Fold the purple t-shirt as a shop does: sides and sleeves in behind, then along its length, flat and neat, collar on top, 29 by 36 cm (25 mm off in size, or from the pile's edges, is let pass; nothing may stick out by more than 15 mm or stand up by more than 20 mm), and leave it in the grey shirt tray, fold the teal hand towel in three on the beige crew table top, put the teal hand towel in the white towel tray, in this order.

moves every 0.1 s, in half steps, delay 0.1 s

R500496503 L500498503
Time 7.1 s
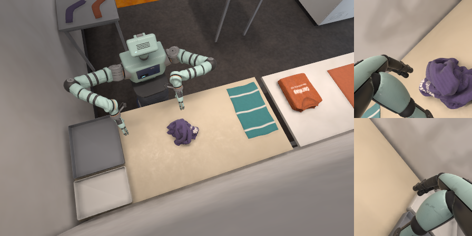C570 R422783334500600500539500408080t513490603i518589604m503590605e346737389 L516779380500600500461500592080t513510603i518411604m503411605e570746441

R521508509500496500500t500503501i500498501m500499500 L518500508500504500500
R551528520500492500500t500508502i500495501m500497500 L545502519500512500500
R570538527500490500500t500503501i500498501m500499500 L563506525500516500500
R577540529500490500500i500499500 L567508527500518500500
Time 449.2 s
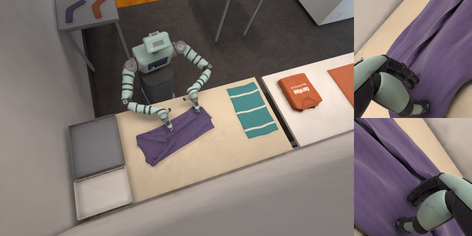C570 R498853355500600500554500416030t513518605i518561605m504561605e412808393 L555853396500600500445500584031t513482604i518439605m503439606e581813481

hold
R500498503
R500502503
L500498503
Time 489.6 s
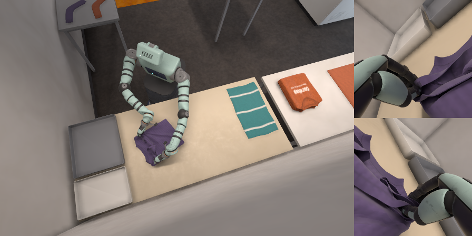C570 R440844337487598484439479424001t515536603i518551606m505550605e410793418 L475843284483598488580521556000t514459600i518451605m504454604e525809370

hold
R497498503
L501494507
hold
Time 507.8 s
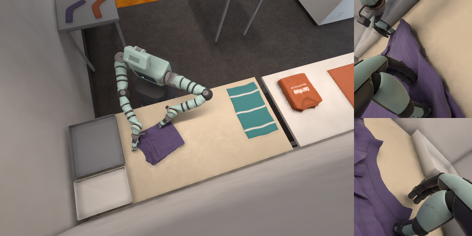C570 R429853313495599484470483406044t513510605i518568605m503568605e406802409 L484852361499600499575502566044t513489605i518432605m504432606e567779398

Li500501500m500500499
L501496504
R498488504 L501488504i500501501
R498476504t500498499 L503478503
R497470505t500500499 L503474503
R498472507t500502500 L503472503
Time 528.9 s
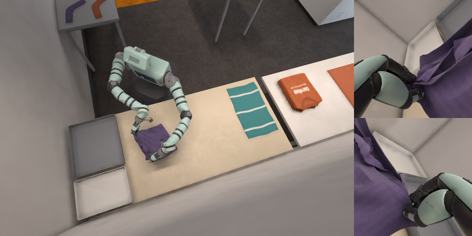C570 R434813335483596477444472422001t513535603i517549606m502548605e395772410 L470813284477596483577528557002t515465603i517449606m505452605e531800365

R501452507490498506500 L502452506492498509500
R501452507490498506500 L502452506493498511500
R498452507491498508500 L500452506493498511500
R497454505492498507500 L500454506494498508500
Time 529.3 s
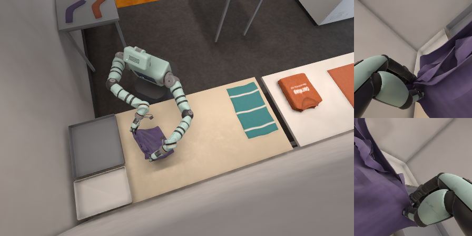C570 R434803335479593470447463424001t513535603i517549606m502548605e395767412 L470803284470593478574537557002t515465603i517449606m505452605e533798365

R498454504493498504500 L500452506494496505500
R497454505494496502500 L500452506494496505500
R495454507493496504500 L499454508495496507500
R495454504493496504500 L499454508495496507500
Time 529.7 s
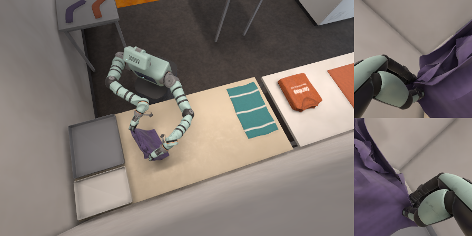C570 R434794335477591466450459424001t513535603i517549606m502548605e394763414 L470795284467591474571542557002t515465603i517449606m505452605e534795366

R494454502494498505500 L501454507495494507500
R491454502494498505500 L501454507494494505500
R493454504493496504500 L501454507494496505500m499511495
R491456502493496504500 L499454508495496507500
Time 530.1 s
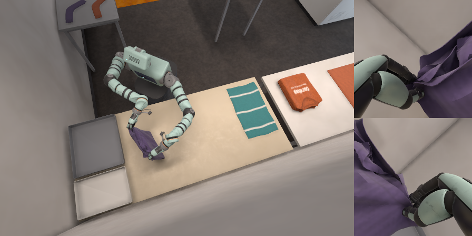C570 R432783335475588460454453425001t513535603i517549606m502548605e393759415 L470784285464588468566548558002t515465603i517449606m504452605e535792366

R490458501494496502500 L499456508495496507500
R490456501494496502500 L499456508494496505500
R490456501493498504500 L499454508494496505500
R489456502493498504500e499484508 L501454510495494507500
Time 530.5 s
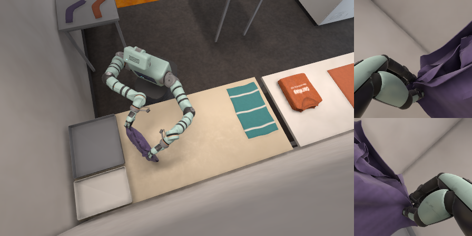C570 R430774334474585455456448426001t513535603i517549606m502548605e392756417 L470775286462585464562553558002t515465603i517449606m502452605e535789366

R489456502493496504500t504529483 L501456510495494507500e500480500
R489456502493496504500 L498456510494496505500e498480501
R489460499493496504500 L498460510495496504500i499525488e493486498
R491474502 L499474508e492496497
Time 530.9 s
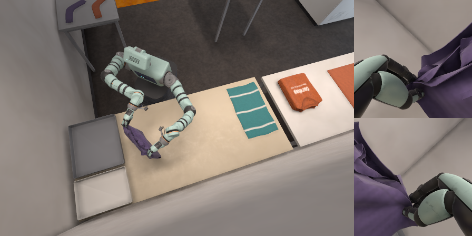C570 R428766333473582450460443428001t513536603i517549606m502548605e391752419 L470766287460582460558557558002t515465603i517449606m502452605e536785367

R497490503498500501500 L501490504498500501500m502512494
L500496503t503471483
L500496503
hold
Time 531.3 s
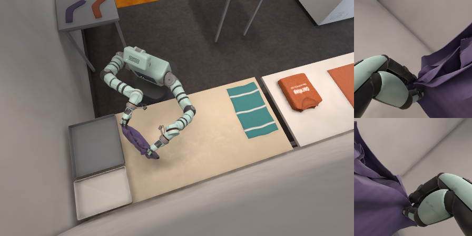C570 R428765332472582450461443428000t513536603i517549606m502548605e391752419 L470765287459582459557558558002t515465603i517449606m505452605e535785367

hold
hold
hold
hold
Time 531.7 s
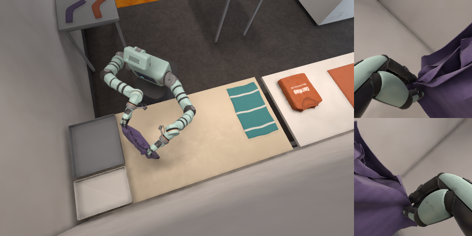C570 R428765333472582450461443428000t513536603i517549606m502548605e391752419 L470765287459582459557558558002t515465603i517449606m505452605e535785367

hold
hold
hold
hold
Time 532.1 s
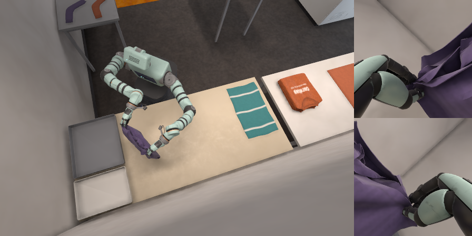C570 R428765333472582450461443428000t513536603i517549606m502548605e391752419 L470765287459582459557558558002t515465603i517449606m505452605e535785367

hold
hold
hold
hold
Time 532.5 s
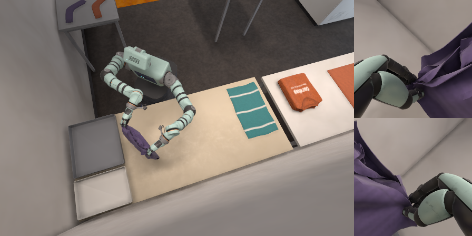C570 R428765333472582450461443428000t513536603i517549606m502548605e391752419 L470765287459582459557558558002t515465603i517449606m505452605e535785367

hold
hold
hold
hold
R498488507e500508494 L500486506e492498497
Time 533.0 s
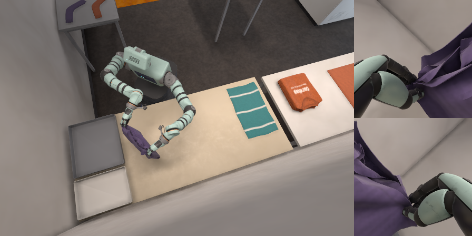C570 R428765333472582450461443428000t513536603i517549606m502548605e391752419 L470765287459582459557558558002t515465603i517449606m505452605e535785367

R501470510e501512489 L502466509e486486499
R502452511497500500500e508510488 L501450510498500501500e481472503
R501448510e512510490 L499446508e480462504
R500458506e516518489 L500456506e476468502
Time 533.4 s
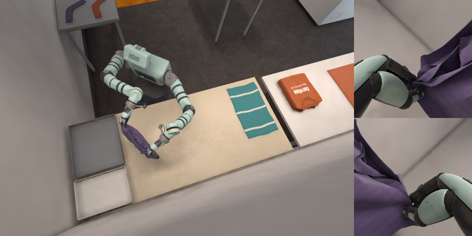C570 R428755334472581449461442429000t513536603i517549606m502548605e392753417 L470756288459581459557559557002t515465603i517449606m505452605e533779368

R496470498500500500500e521522490 L497468500e476470502
R495484494e522532489 L496484495502498499500e481478503
R495500497500500500500e519542489 L495500497e486496499
Re509530492 L497504500
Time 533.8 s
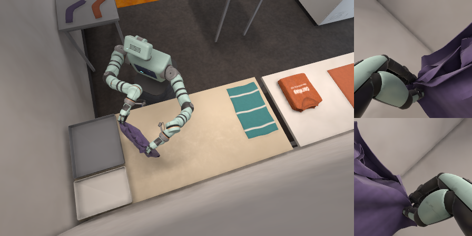C570 R428751333473582450461443428000t513536603i517549606m502548605e396760415 L470752288459582459557558558002t515465603i517449606m505452605e530774368

hold
hold
R501494507
hold
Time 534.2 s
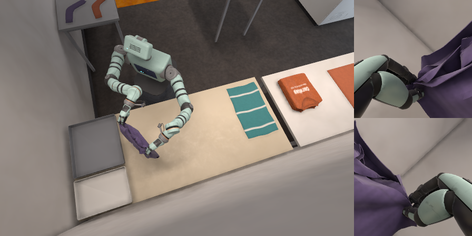C570 R427752332472582450461443428000t513536603i517549606m502548605e396761415 L470753287459582459557558558002t515465603i517449606m505452605e530775368

hold
hold
hold
hold
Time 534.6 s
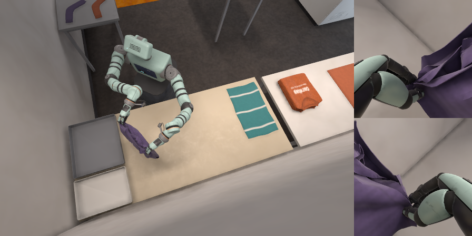C570 R428752333472582450461443428000t513536603i517549606m502548605e396761415 L470753287459582459557558558002t515465603i517449606m505452605e530775368

hold
hold
hold
hold
